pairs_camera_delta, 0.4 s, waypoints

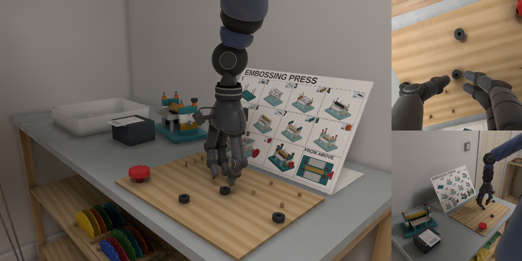R 71 99 778, -1 95 30, -39 -28 88, 28, tips 0 -26 176, 15 24 178, -15 25 178. Base. Camera 389, 0 -96 -29

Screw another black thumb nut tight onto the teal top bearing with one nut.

position x=+0 y=+34 z=+7 rotation rx=-0.5 ry=+0.0 rz=+0.0 grip=+1 thumb thumb_x=+0 thumb_y=+0 thumb_z=+0 index index_x=+0 index_y=+0 index_z=+0 middle middle_x=+0 middle_y=+0 middle_z=+0 | base forward=+0 left=+0 turn_left=+0.0
